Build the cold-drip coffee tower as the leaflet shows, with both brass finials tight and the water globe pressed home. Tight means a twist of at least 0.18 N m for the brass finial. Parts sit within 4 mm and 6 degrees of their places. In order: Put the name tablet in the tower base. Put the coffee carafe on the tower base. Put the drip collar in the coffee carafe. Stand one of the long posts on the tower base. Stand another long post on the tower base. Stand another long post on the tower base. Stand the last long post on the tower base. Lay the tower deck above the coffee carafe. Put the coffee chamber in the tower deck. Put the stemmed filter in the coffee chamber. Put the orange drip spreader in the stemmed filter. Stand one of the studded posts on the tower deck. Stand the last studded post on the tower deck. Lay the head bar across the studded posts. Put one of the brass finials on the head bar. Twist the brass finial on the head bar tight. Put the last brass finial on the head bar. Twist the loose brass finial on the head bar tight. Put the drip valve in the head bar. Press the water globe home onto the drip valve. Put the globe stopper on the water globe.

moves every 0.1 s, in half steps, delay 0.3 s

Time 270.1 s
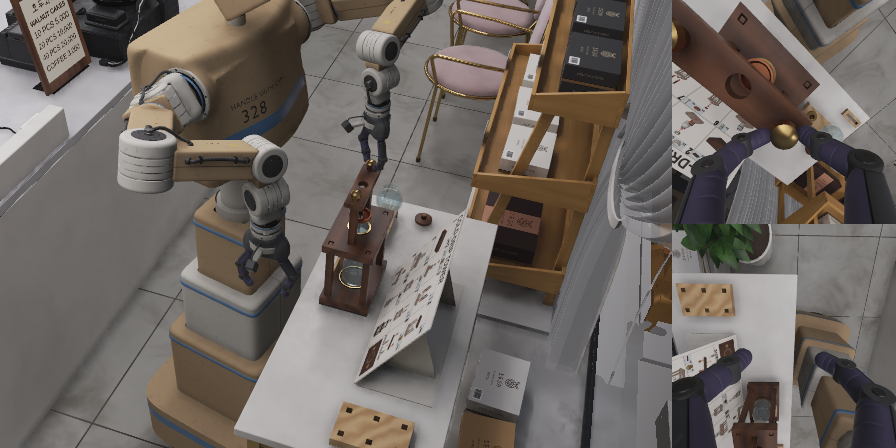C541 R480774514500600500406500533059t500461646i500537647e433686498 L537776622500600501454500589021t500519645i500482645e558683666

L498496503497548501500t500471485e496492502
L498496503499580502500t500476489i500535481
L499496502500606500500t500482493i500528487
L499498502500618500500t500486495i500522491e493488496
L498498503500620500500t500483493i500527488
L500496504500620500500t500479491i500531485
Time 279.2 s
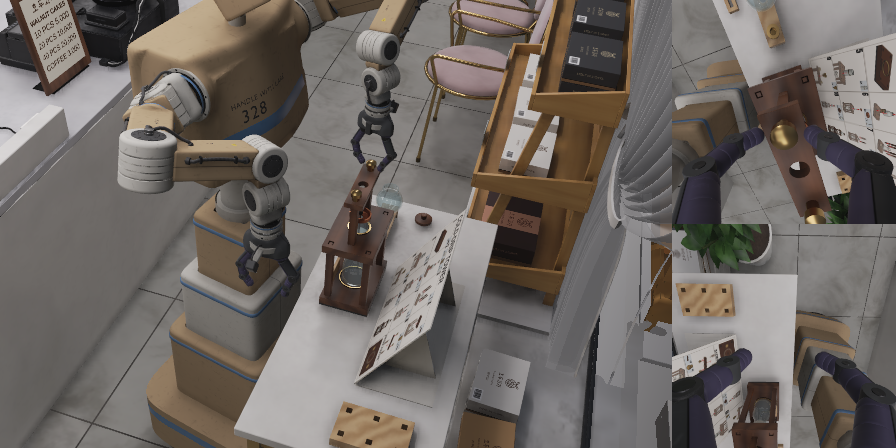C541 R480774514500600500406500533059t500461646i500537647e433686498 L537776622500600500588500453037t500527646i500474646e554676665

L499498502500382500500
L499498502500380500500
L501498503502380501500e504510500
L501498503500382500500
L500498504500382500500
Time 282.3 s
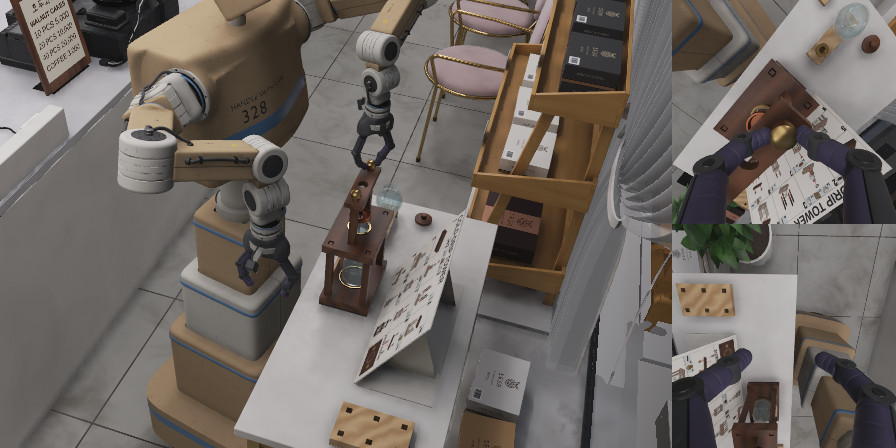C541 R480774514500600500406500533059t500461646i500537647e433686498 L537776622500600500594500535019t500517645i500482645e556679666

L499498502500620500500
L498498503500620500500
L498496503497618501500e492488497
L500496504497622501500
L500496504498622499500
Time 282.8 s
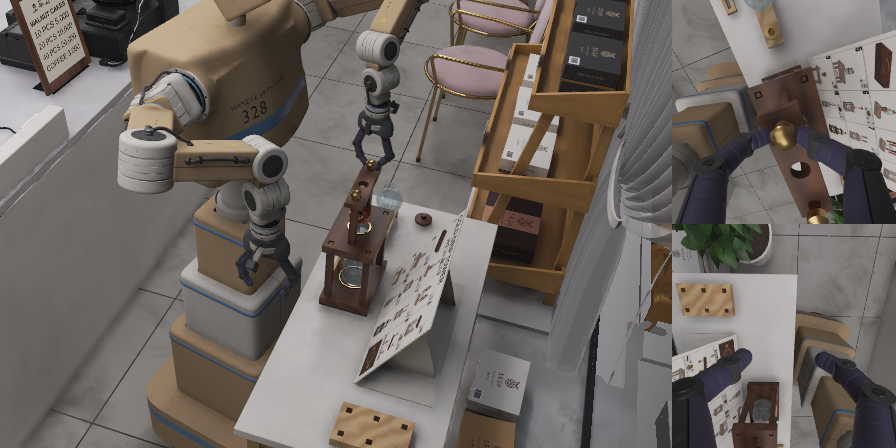C541 R480774514500600500406500533059t500461646i500537647e433686498 L537776622500600500575500434019t500517645i500482645e554676665

L500496504500620500500
L501496503500622500500e488488493
L501496503498620499500
L499496502497622501500
L498496503499620502500
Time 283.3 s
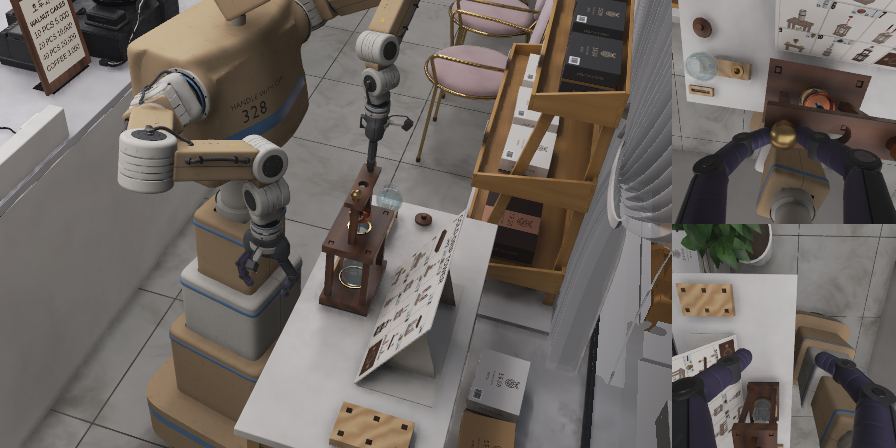C541 R480774514500600500406500533059t500461646i500537647e433686498 L537776623500600500478500402019t500518645i500482645e552673664

L500496504500620500500e489488495
L500496504498620499500
L499496502497620501500
L498496503499618502500e490488494
L498496503500594500500
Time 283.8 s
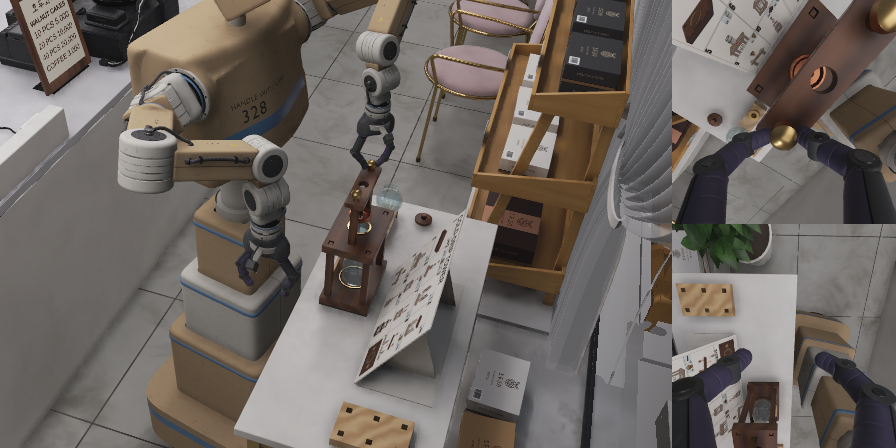C541 R480774514500600500406500533059t500461646i500537647e433686498 L537776623500600500404500473019t500518645i500482645e549670663

L498496503500550500500
hold
hold
hold
hold
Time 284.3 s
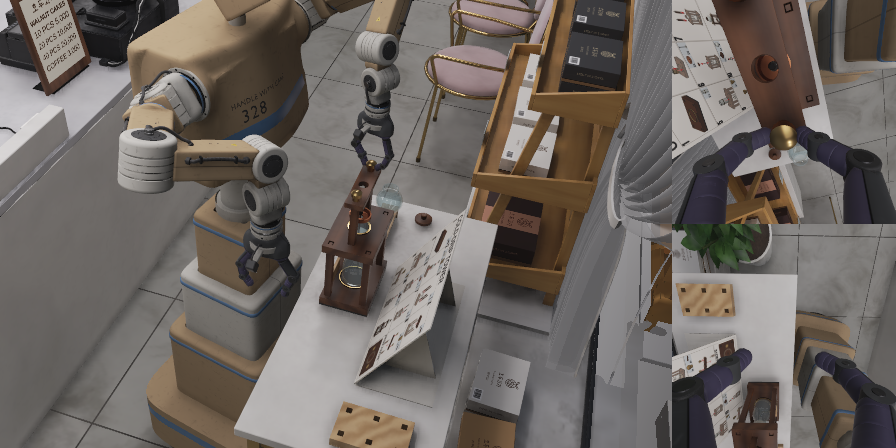C541 R480774514500600500406500533059t500461646i500537647e433686498 L537776622500600500417500555019t500518645i500482645e547667662

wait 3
Lt500484494i500524490
Lt500501500i500501500
Lt500502500i500498500
Lt500504500i500496500
Lt500505500i500494500
Lt500506500i500493500
Li500495500
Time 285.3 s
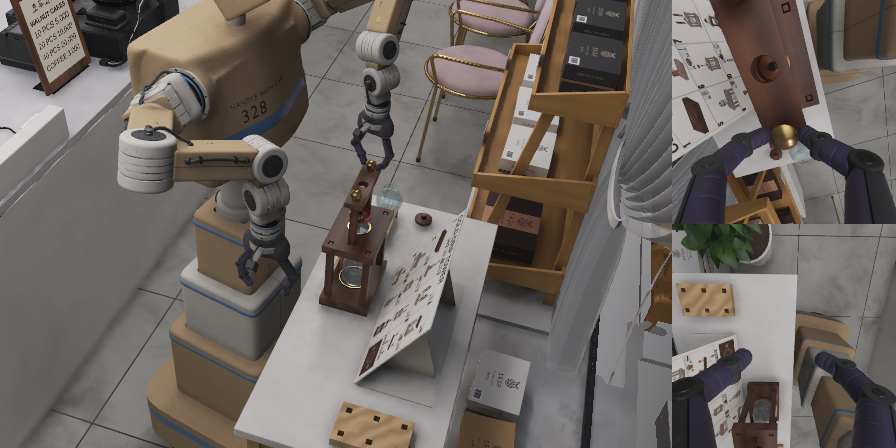C541 R480774514500600500406500533059t500461646i500537647e433686498 L537776622500600500417500555024t500520645i500480646e547667662

hold
L498498503500476500500t500501501i500499501
L498498503500432500500
L498498503500396500500
L500496504500382500500e508512503
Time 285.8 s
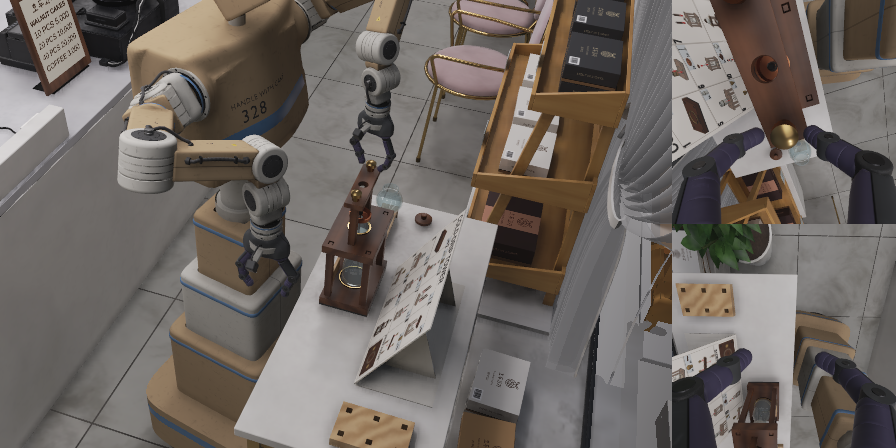C541 R480774514500600500406500533059t500461646i500537647e433686498 L537776622500600500416500554037t500527645i500474646e547667662

L500496504500384500500
L498498503500382500500
L498498503500384500500
L501498503501384498500e507510500
L500498504501382498500
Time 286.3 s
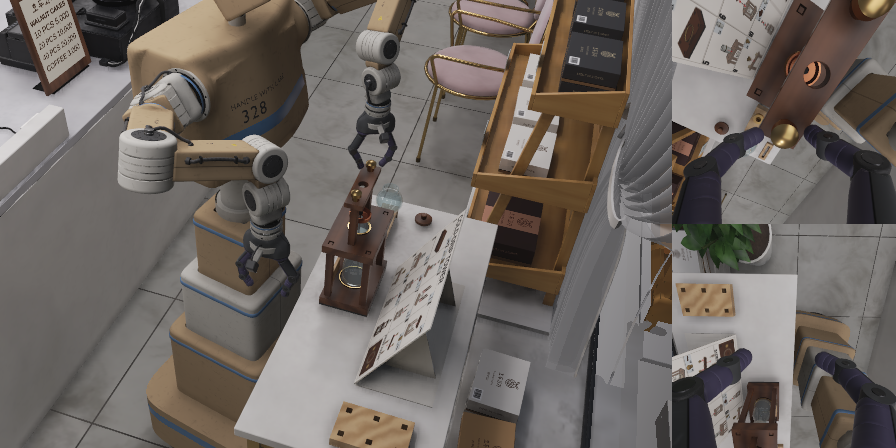C541 R480774514500600500406500533059t500461646i500537647e433686498 L537776623500600500406499465038t500527646i500473647e549669664

L498498503500382500500
L498498503500384500500e508512503
L499498502500382500500
L498498503500384500500
L498498503500382500500e507510500
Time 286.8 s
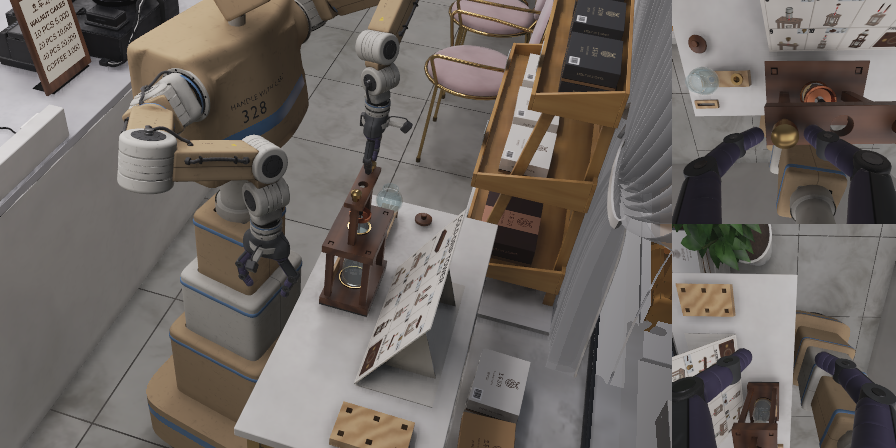C541 R480774514500600500406500533059t500461646i500537647e433686498 L537776623500600500483500401038t500527646i500473647e552672665

L498498503500384500500
L499498502500384500500
L499498502500382500500
L499498502500386500500e504510500
L498498503500402500500
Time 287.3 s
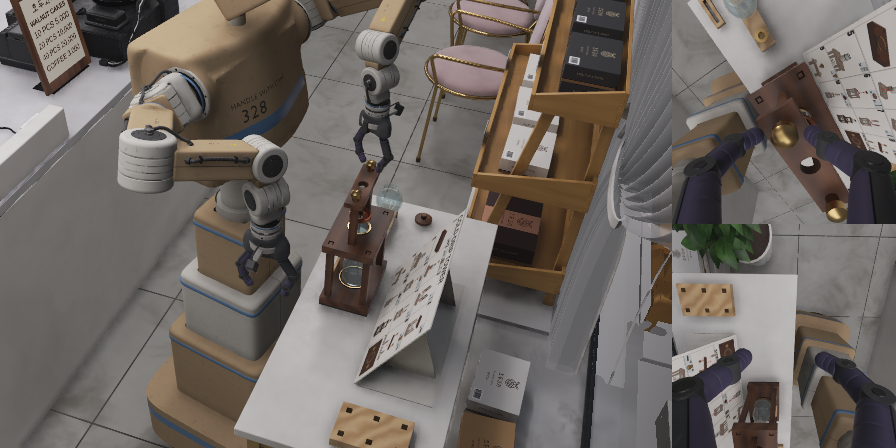C541 R480774514500600500406500533059t500461646i500537647e433686498 L537776623500600500583500444038t500527646i500473647e554676665

L498498503500428500500
L500498504500460500500t500494500i500511500
L501498503500482500500
Lt500494500i500506500
L498498503t500494500i500504500
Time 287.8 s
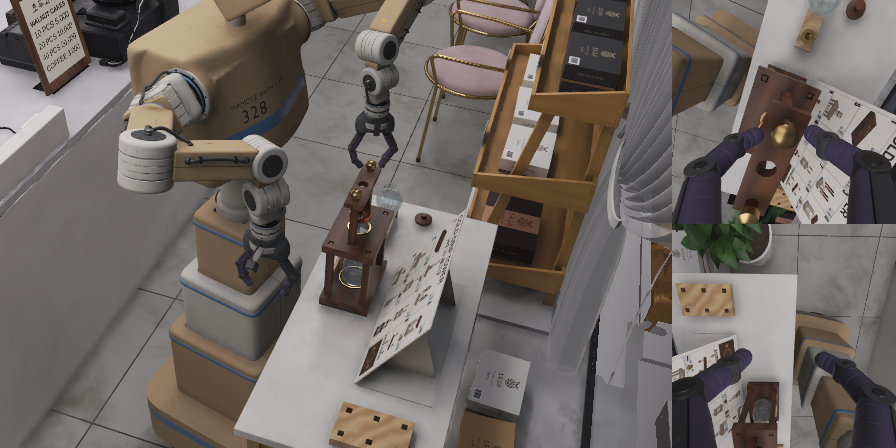C541 R480774514500600500406500533059t500461646i500537647e433686498 L537776622500600500599500513037t500527646i500473647e555678666

Lt500495498i500508497
Lt500487494i500523490
Lt500480490i500533482
Lt500481492i500530485
L498496503500514500500t500479490i500532483
L498496503500536500500t500477489i500534481
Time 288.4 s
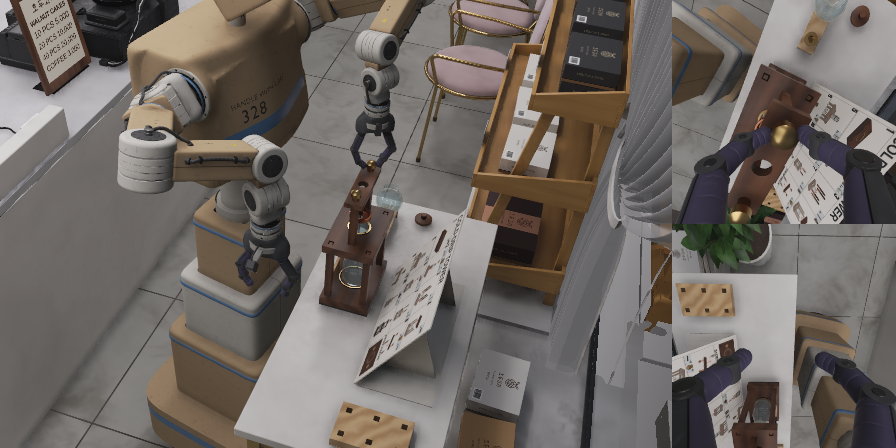C541 R480774514500600500406500533059t500461646i500537647e433686498 L537776623500600500599500517021t500520646i500482647e555678666

L500496504500564500500
L501496503500592500500i500535481e494488499
L501496503500612500500t500477489i500535480
L498496503500616500500
L498496503500620500500e494486499
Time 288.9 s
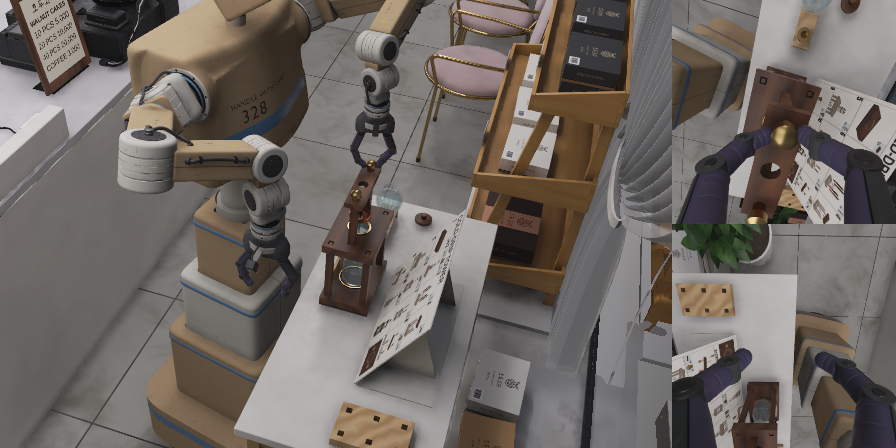C541 R480774514500600500406500533059t500461646i500537647e433686498 L537776623500600500599500484019t500519645i500483646e554677665

L498496503498620499500
L498496503497620501500
L500496504499618502500e492488497
L501496503500596500500
L501498503498548499500
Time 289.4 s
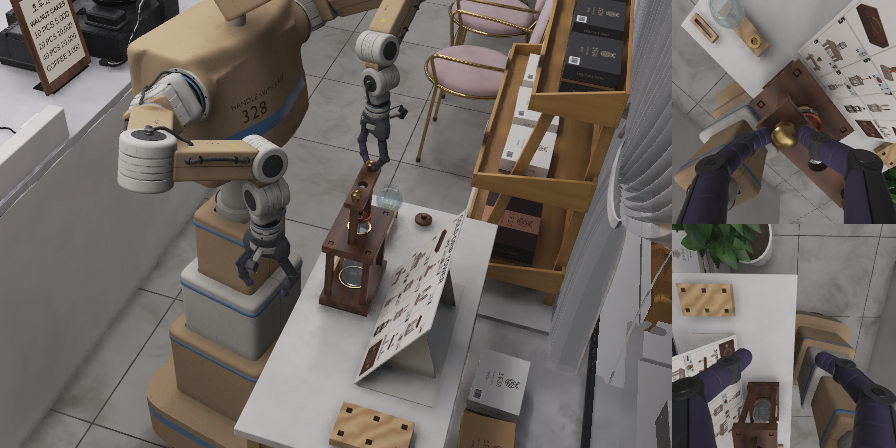C541 R480774514500600500406500533059t500461646i500537647e433686498 L537776622500600500545500411019t500519645i500483646e553674665

hold
hold
L498496503
L498496503500508500500
L498496503500524500500
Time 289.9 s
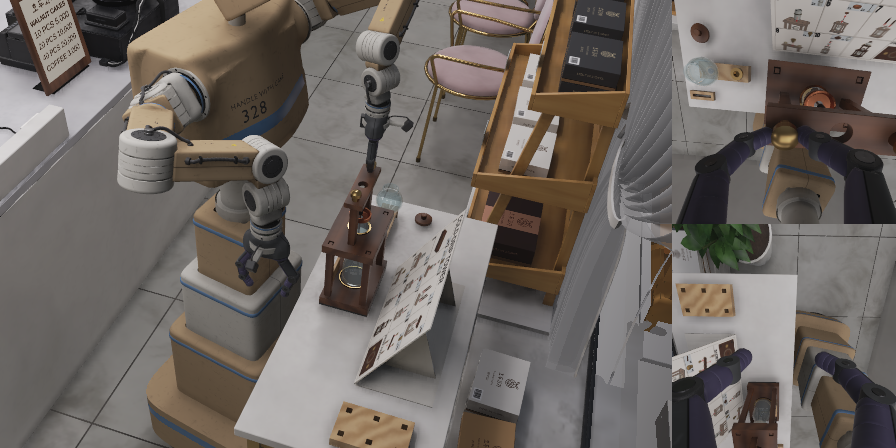C541 R480774514500600500406500533059t500461646i500537647e433686498 L537776623500600500483500401019t500519645i500483646e552673665

L498498503500534500500
L498498503500538500500
L500496504500540500500
L500496504500540500500
L501496503498540499500
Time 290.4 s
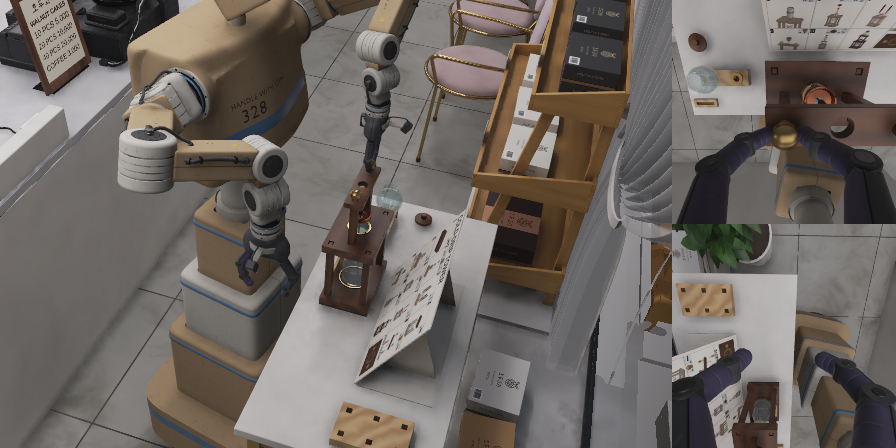C541 R480774514500600500406500533059t500461646i500537647e433686498 L537776623500600500470500405019t500519645i500483646e551672664

L499496502498540499500
L498496503500538500500
L498498503500540500500e493494496
L500498504499540502500
L498496503499540502500
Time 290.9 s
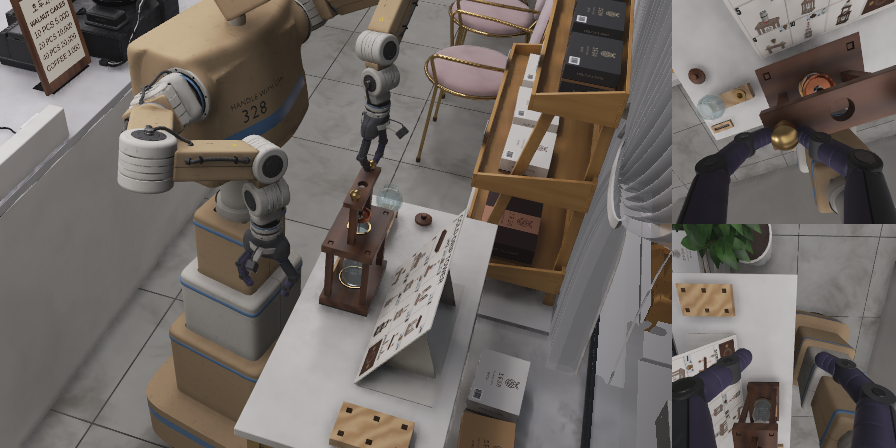C541 R480774514500600500406500533059t500461646i500537647e433686498 L537776623500600500439500421019t500519645i500483646e551672664

L500496504500534500500t500476489i500536480
L500498504500490500500
hold
hold
hold
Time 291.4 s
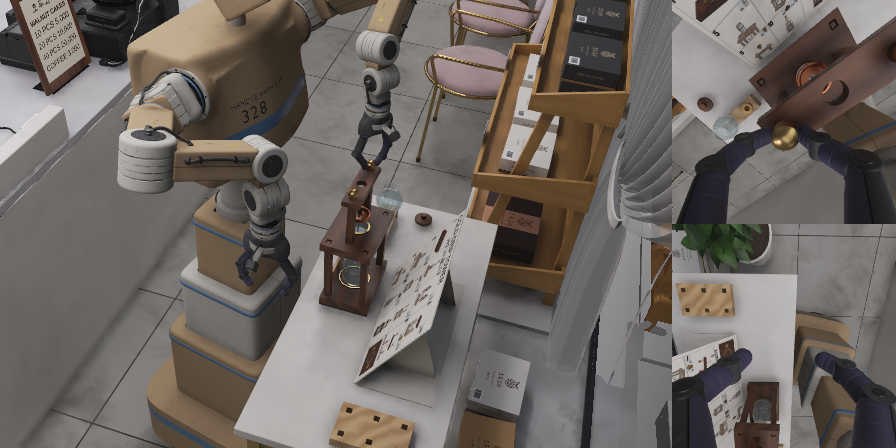C541 R480774514500600500406500533059t500461646i500537647e433686498 L537776623500600500416500446019t500519645i500483646e550670664

hold
hold
L498496503500508500500
L498496503500514500500
L499498502500516500500
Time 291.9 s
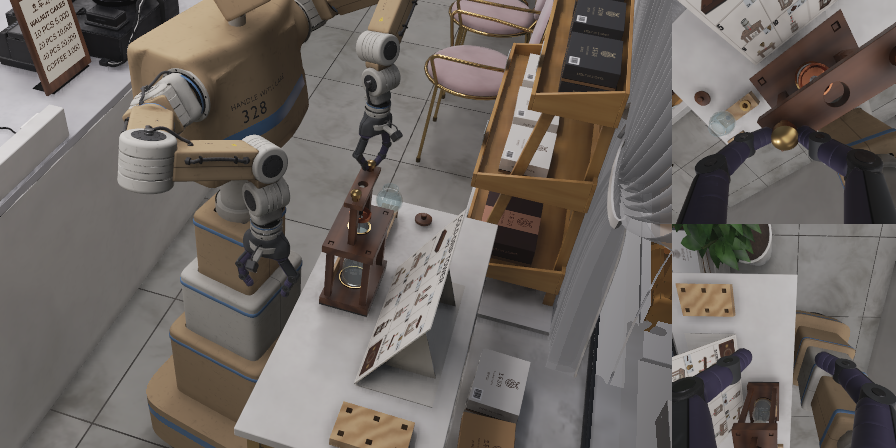C541 R480774514500600500406500533059t500461646i500537647e433686498 L537776623500600500422500437019t500519645i500483646e550671664

L499498502498516499500
hold
L500496504500506500500
hold
Lt500477489i500535480
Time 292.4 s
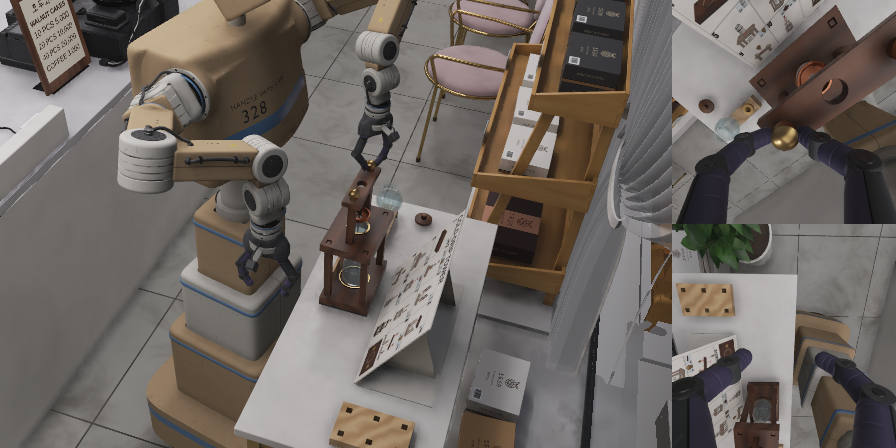C541 R480774514500600500406500533059t500461646i500537647e433686498 L537776623500600500416500446019t500519645i500483646e550671664

L498498503
hold
L498498503500504500500
L498498503500506500500
L498498503499508502500
L498496503499508502500
L498498503500506500500
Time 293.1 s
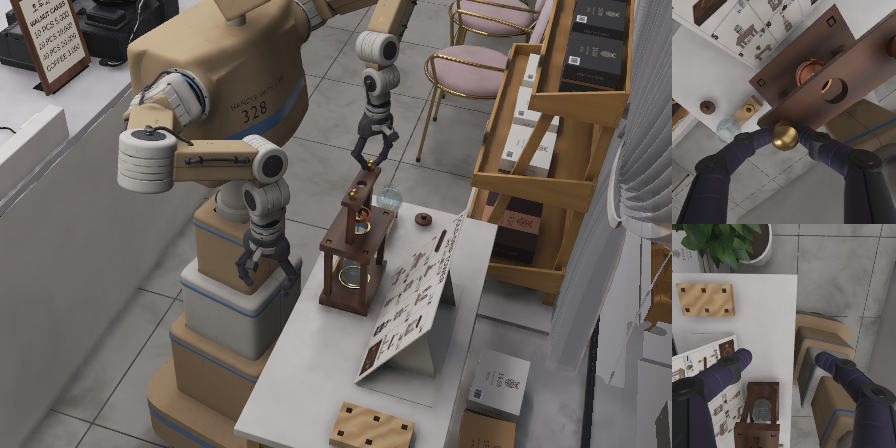C541 R480774514500600500406500533059t500461646i500537647e433686498 L537776623500600501414500448019t500519645i500483646e550671663

hold
hold
hold
hold
hold
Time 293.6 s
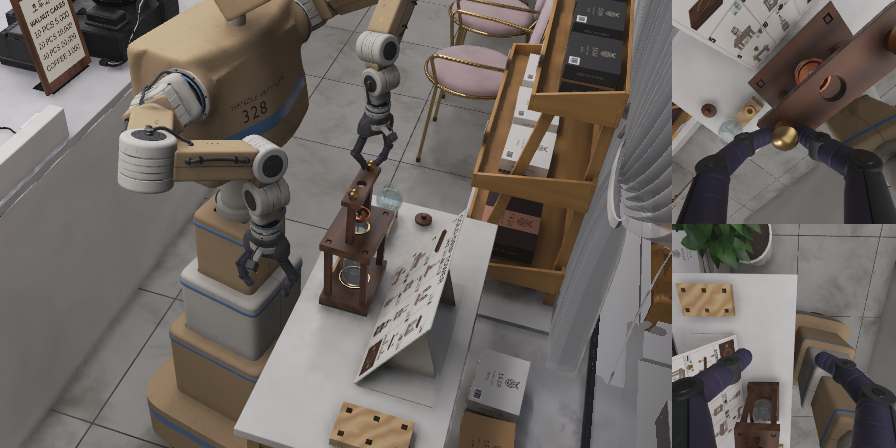C541 R480774514500600500406500533059t500461646i500537647e433686498 L537776623500600501413500451019t500519645i500483646e550671663

hold
hold
L500498504498506499500
L500498504498512499500
L500498504500514500500
L499498502500514500500
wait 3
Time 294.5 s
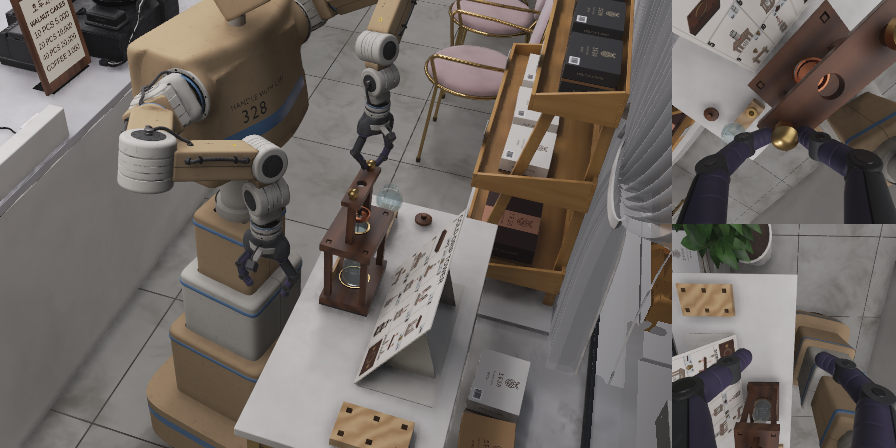C541 R480774514500600500406500533059t500461646i500537647e433686498 L537776623500600500410500457019t500519645i500483646e550671664

hold
Lt500472485i500542473
Lt500471484i500543472
L500498504500504500500t500470484
L500498504500508500500
L498498503499510502500
L498498503499510502500
L498498503500510500500
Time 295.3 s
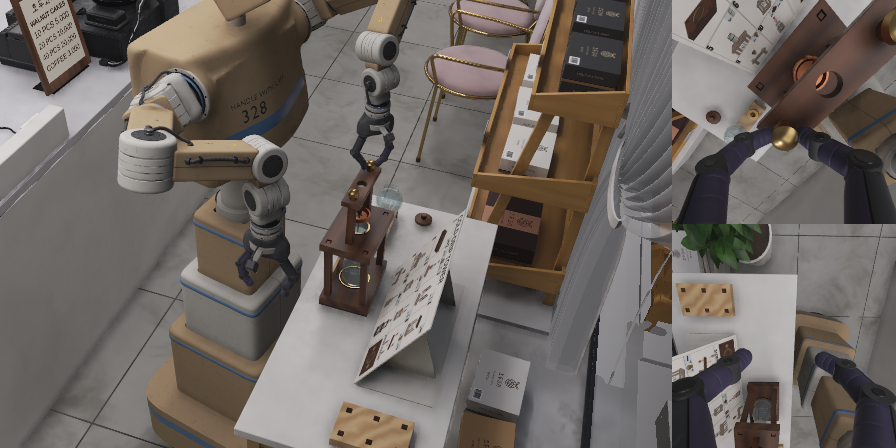C541 R480774514500600500406500533059t500461646i500537647e433686498 L537776623500600500408500460019t500518645i500483646e550670663

hold
hold
Lt500477490i500535481
Lt500492497i500513495
Lt500501500i500499500
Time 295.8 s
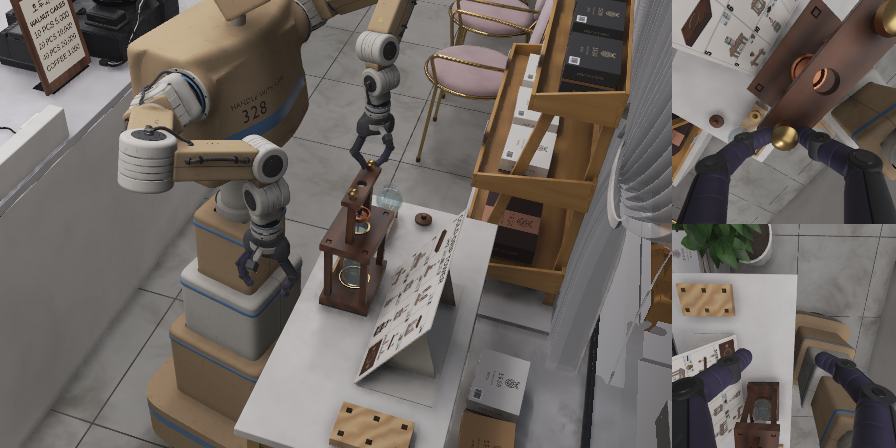C541 R480774514500600500406500533059t500461646i500537647e433686498 L537776623500600501406500466019t500518645i500483646e550670663

Lt500503500i500497500
Lt500504500i500496500
hold
Lt500501500
Li500497500
L498494503t500504500i500494500
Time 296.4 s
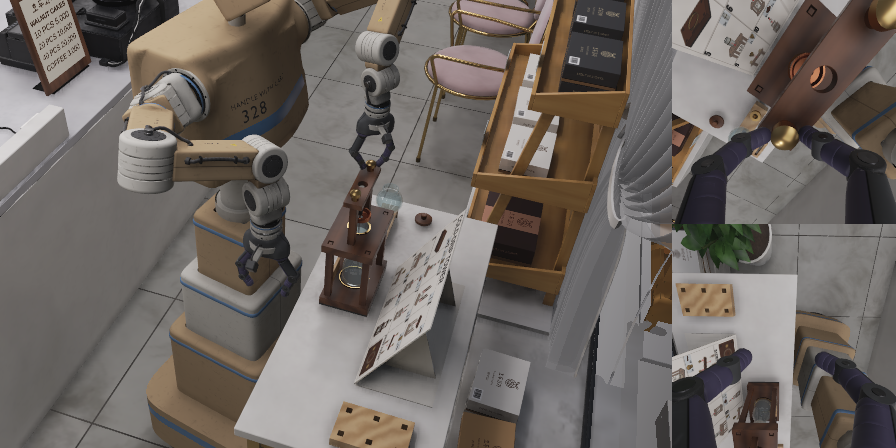C541 R480774514500600500406500533059t500461646i500537647e433686498 L537776623500600500406500466026t500522645i500480646e550670663

L500476504i500494500
L500456504500494500500t500506501i500494500e485470517
L503442514500476500500t500509501i500491500
L507442523500456500500
L512462531500442500500
L514482534500434500500
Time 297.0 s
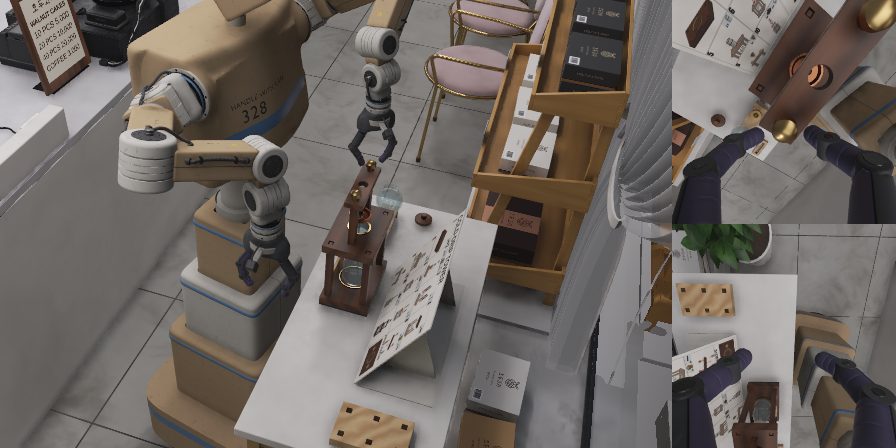C541 R480774514500600500406500533059t500461646i500537647e433686498 L537772623500600500406500465038t500527645i500473646e548667665

L516500536502430501500
L514506534502430501500e512508526
L513512536500428500500e513510525
L513514536501430498500e515512526
L513518536500432500500e517518522
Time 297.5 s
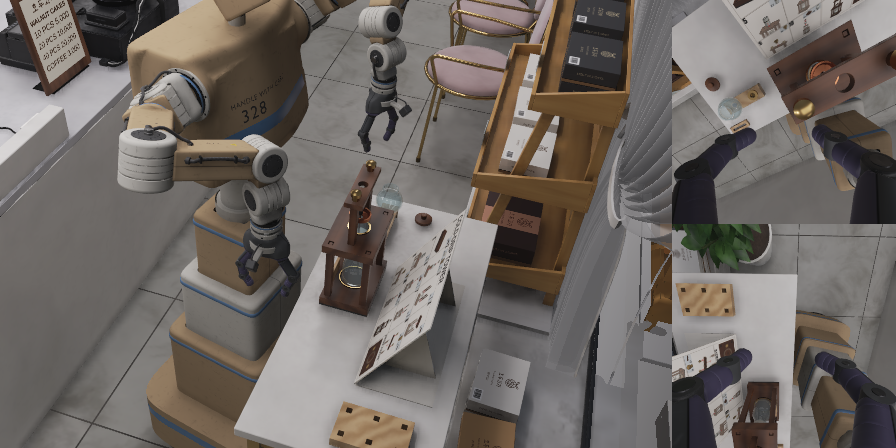C541 R480774514500600500406500533059t500461646i500537647e433686498 L540765630499600500440500420053t500535646i500466646e550664677

L513520536500430500500e516520524
L513522536500428500500e523530528
L513526536500430500500e527540529
L514528534501430498500e525538525
L514532534501430498500
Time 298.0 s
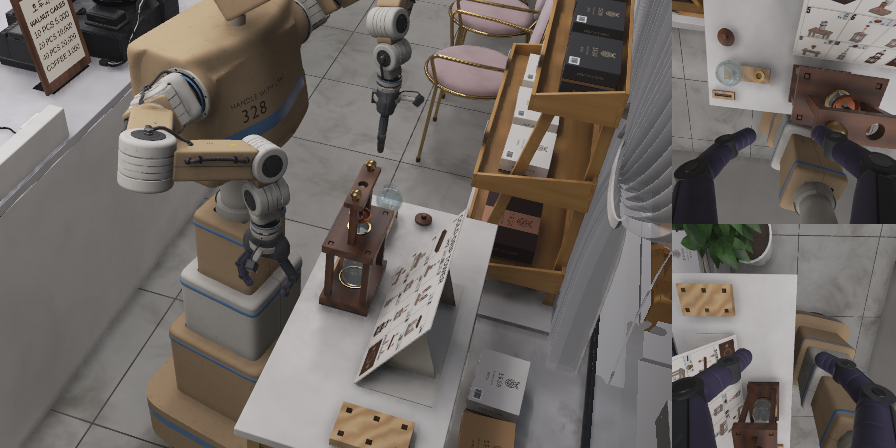C541 R480774514500600500406500533059t500461646i500537647e433686498 L544769638500600500492500400053t500535646i500466646e553667683

L512536533500430500500e523548528
L513542536500430500500e524554529
L513552536500430500500e522556525
L512562533501432498500e522566521
L512580531501436498500e523584519
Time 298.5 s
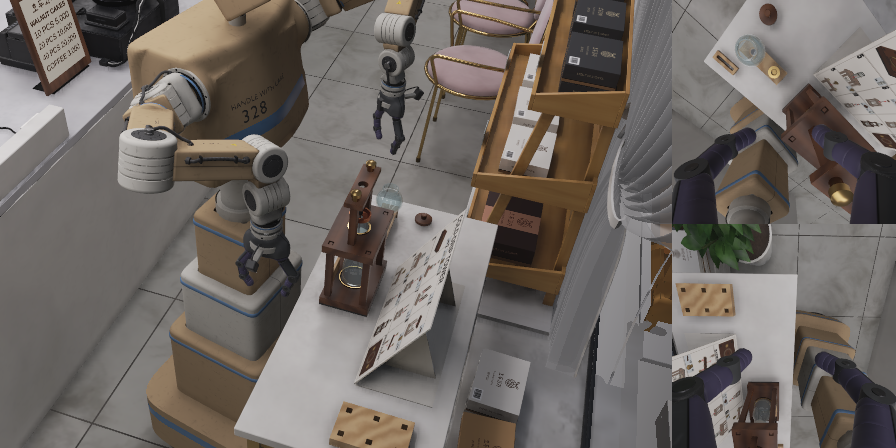C541 R480774514500600500406500533059t500461646i500537647e433686498 L547777646500600500553500415053t500535646i500466646e559677691

L511598528501442498500e523598516
L508606521498460499500e514596504
L503610514498476499500e510592499
L500610507499490497500e502598497
L498610503
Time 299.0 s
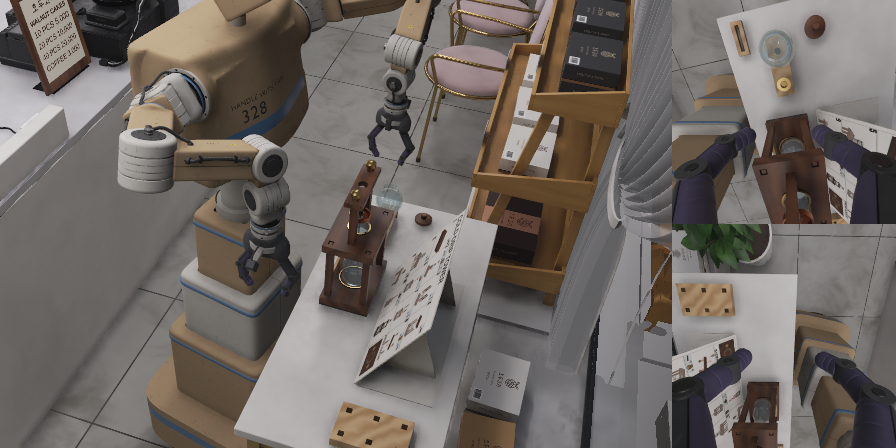C541 R480774514500600500406500533059t500461646i500537647e433686498 L551796654499600500591501459053t500535646i500466646e564697697

L497612501
L498610499
L498604499
L498598499e479578489
L499574497
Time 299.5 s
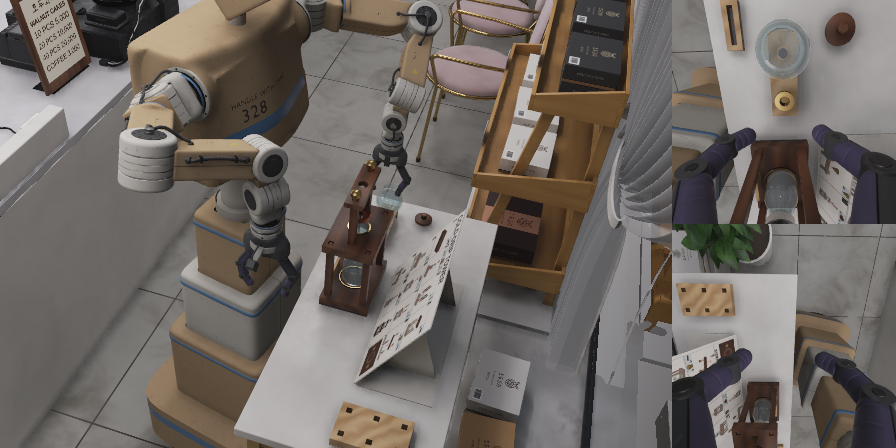C541 R480774514500600500406500533059t500461646i500537647e433686498 L552826656500600501595501470053t500535646i500466646e565721695

L498550499
L499522497
L498506499
hold
hold
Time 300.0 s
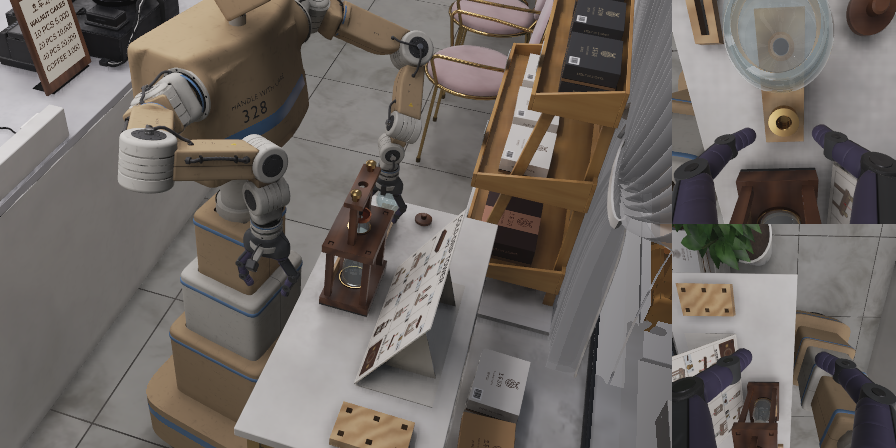C541 R480774514500600500406500533059t500461646i500537647e433686498 L552848656500600501595500469053t500535646i500466646e560737692

hold
hold
L498498499
hold
L498498499
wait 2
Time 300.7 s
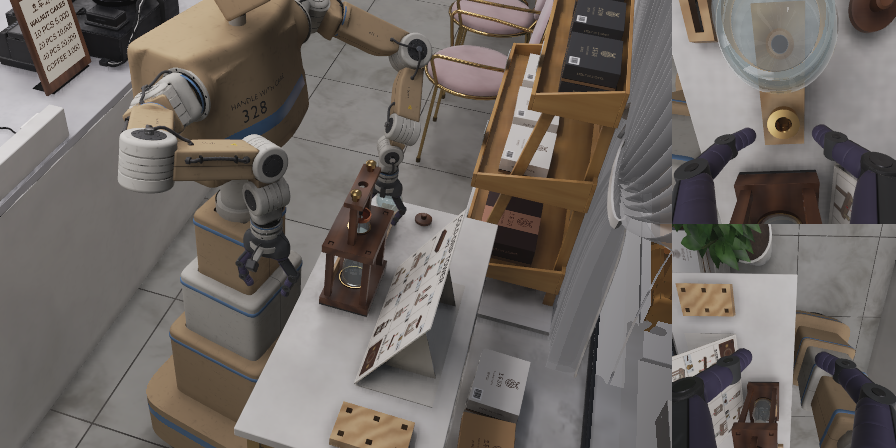C541 R480774514500600500406500533059t500461646i500537647e433686498 L552849656500600500595500469053t500535646i500466646e560738692

L499514502
L499530502t500496500i500504500
L499532502499498502500t500491498i500512498
L499522502t500496500i500504500
L500510500t500489498i500515497
Lt500502501i500497501
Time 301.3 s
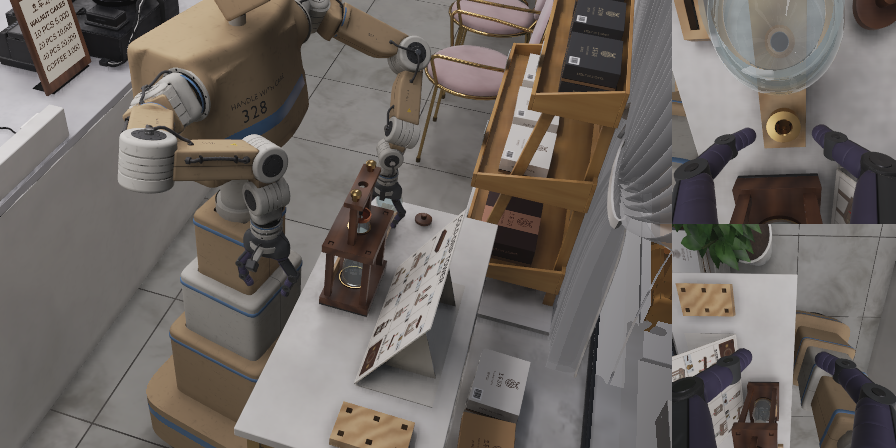C541 R480774514500600500406500533059t500461646i500537647e433686498 L552852656500600500595500469052t500534646i500466646e559740690

hold
Lt500497500i500505500
Lt500481494i500525492
Lt500469487i500541480
Lt500477491i500536484
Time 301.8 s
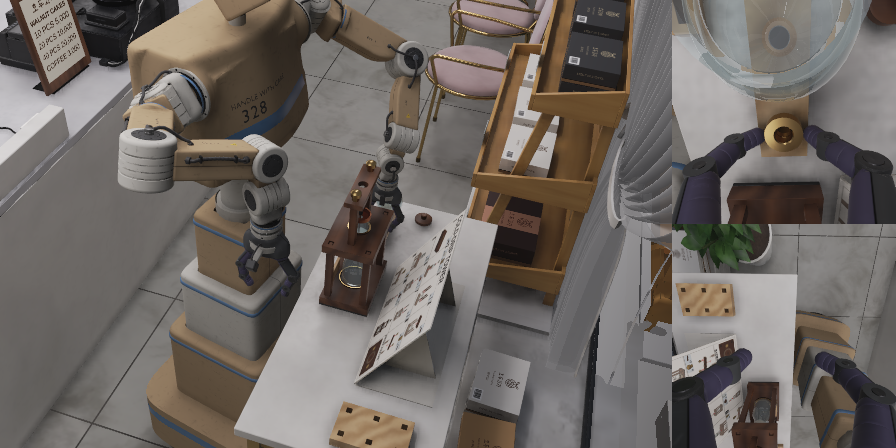C541 R480774514500600500406500533059t500461646i500537647e433686498 L552856655499600500595501470040t500529646i500473646e558742690

Lt500476490i500536483
Lt500475490i500536483
Lt500475489i500537482
Lt500474488i500538481
Lt500473488i500539480
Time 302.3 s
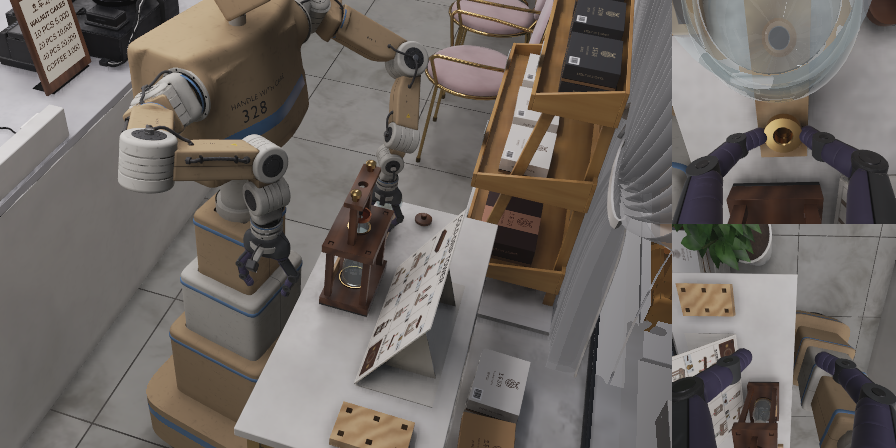C541 R480774514500600500406500533059t500461646i500537647e433686498 L552856655499600500595501470028t500522645i500477645e558742690

L499494502t500473487i500540479
L499478502t500472487i500541478
L500460500t500471486i500542477
L498450499
L500444500i500543476
L499436502
L499422502
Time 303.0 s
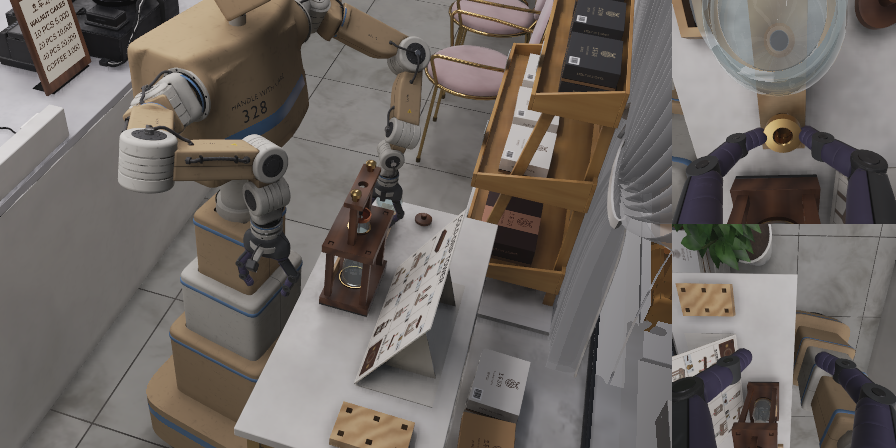C541 R480774514500600500406500533059t500461646i500537647e433686498 L552851655500600500595500470028t500521645i500477645e559740691

L497406501e518440513
L499392502e518428513
L499382502
L499382502
L499380502
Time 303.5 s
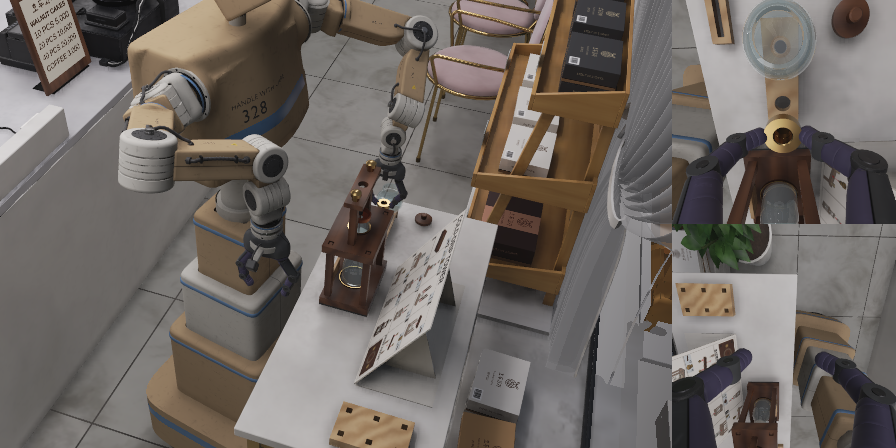C541 R480774514500600500406500533059t500461646i500537647e433686498 L552831655500600499595500470028t500521645i500477645e563728696

L499382502
L497384501e497422508
L497380498e492404505
L494380491e485392493
L489384479e481396486
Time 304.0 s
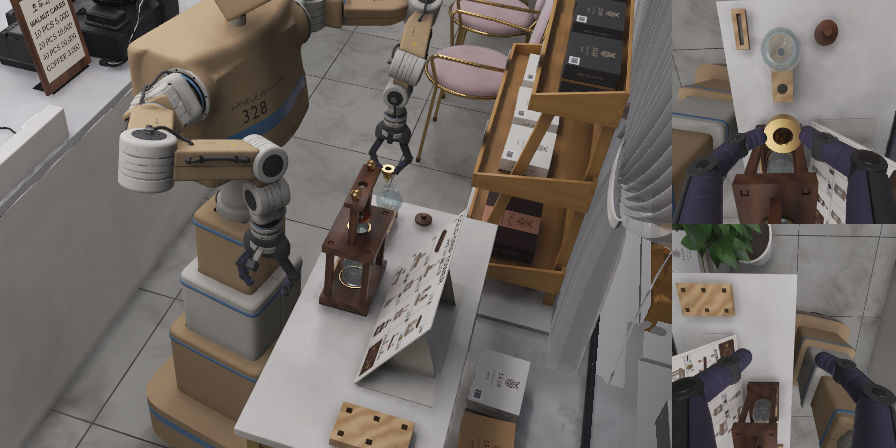C541 R480774514500600500406500533059t500461646i500537647e433686498 L552801656500600499595500470028t500521645i500477645e565710701

L483388463e478410470
L476400448e476418455
L469412429e473420434
L464428414e473436418
L458446404e476458405
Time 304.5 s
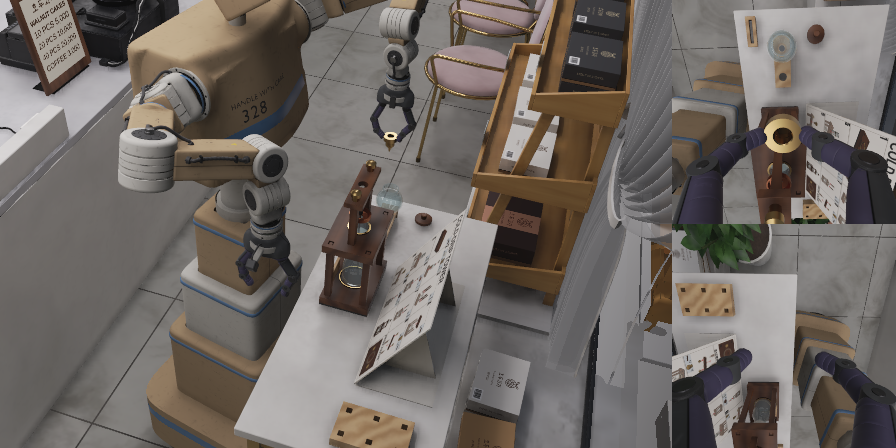C541 R480774514500600500406500533059t500461646i500537647e433686498 L550773650500600499595499470028t500521645i500477645e561685700

L454460399e475472400
L454476396e471484395
L455490397e469494398
L461514408
L467534428
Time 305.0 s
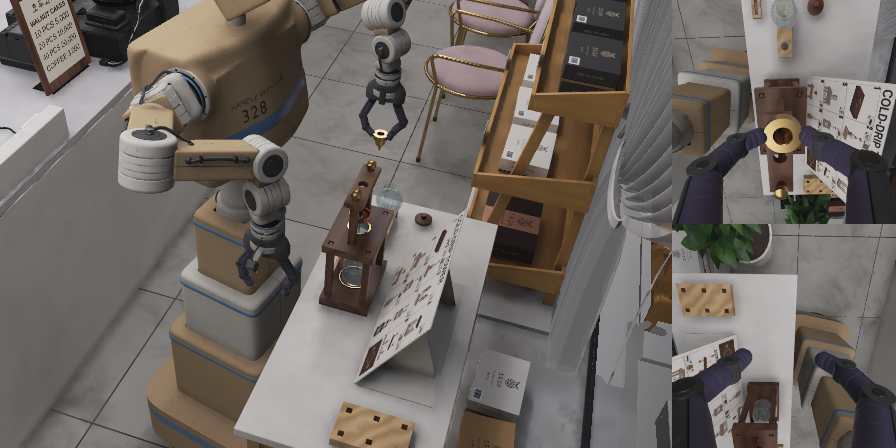C541 R480774514500600500406500533059t500461646i500537647e433686498 L540758627500600500595500470028t500521645i500477645e554670679

L480544460t500470485
L491540485
L498524499
hold
L500498504
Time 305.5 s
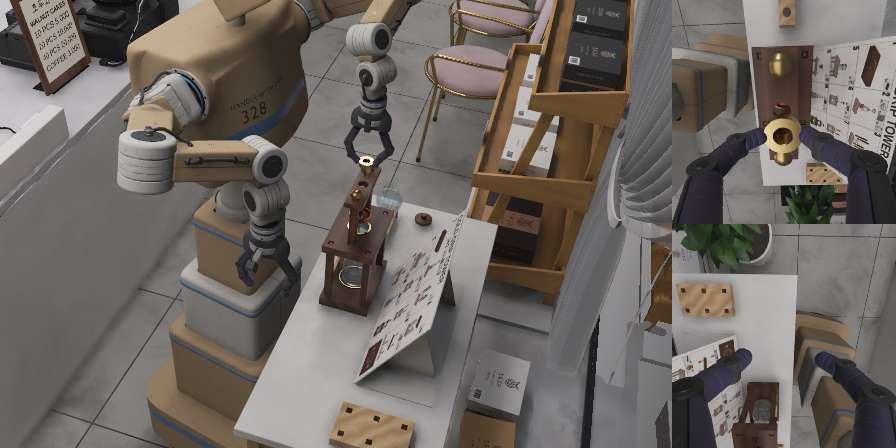C541 R480774513500600500406500533059t500461646i500537647e433686498 L532765607500600501595501470028t500521645i500477645e548673657

hold
hold
hold
L500498504
L500498507
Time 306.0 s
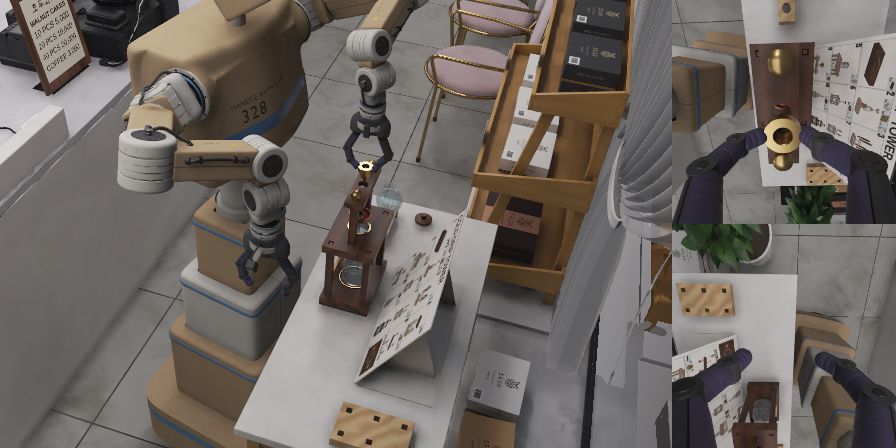C541 R480774514500600500406500533059t500461646i500537647e433686498 L532767607500600500595500470028t500521645i500477645e549676655

hold
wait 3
L498502503
L497506505502500501500
L496506507
L497504505
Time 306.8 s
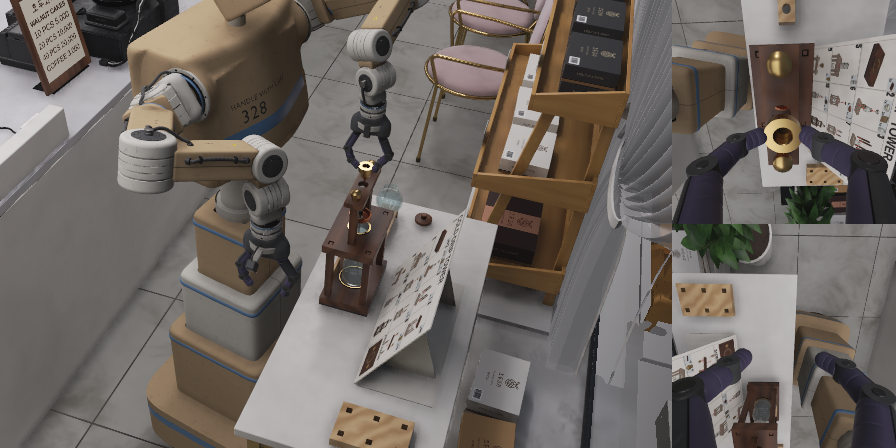C541 R480774514500600500406500533059t500461646i500537647e433686498 L533767607500600500595500470028t500521645i500477645e549676656

L498504503
L498504503
L498504503
L498506503
L500508504
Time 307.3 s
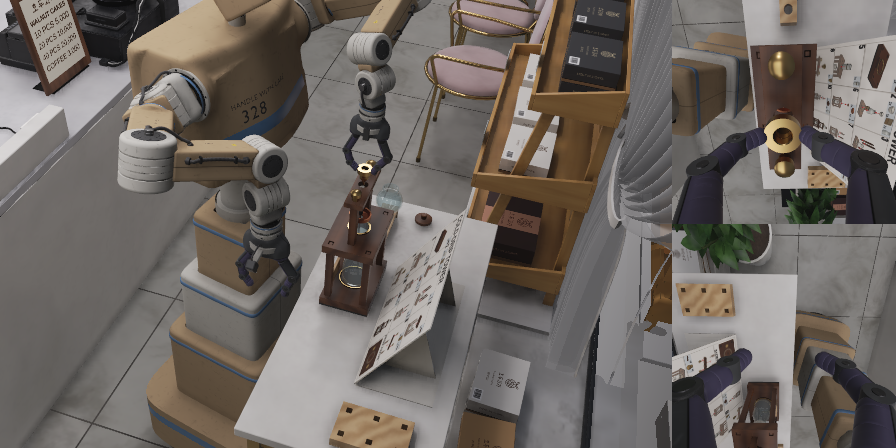C541 R480774514500600500406500533059t500461646i500537647e433686498 L532769608499600501595501470028t500521645i500477645e549677655

L500508504
L498508503
L498508503
L499508502
L499508502
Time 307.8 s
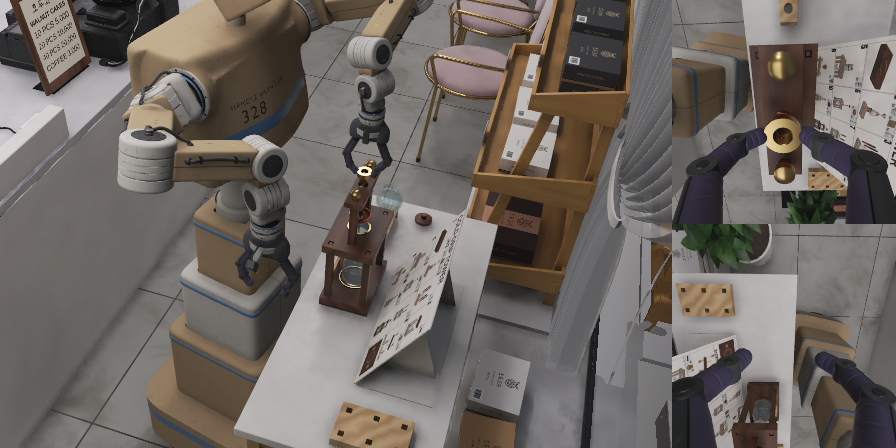C541 R480774514500600500406500533059t500461646i500537647e433686498 L532772608499600501595501470028t500521645i500477645e550679654

L498508503
L500508504
L500508504
L498508503
L498508503
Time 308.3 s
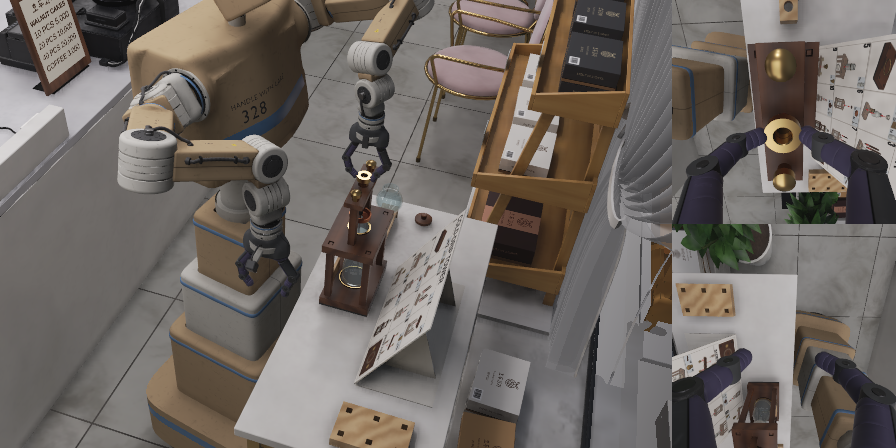C541 R480774514500600500406500533059t500461646i500537647e433686498 L532775608499600501595501470028t500521645i500477645e550681653

L500508504
L500506504
L498504503
L498502503
hold
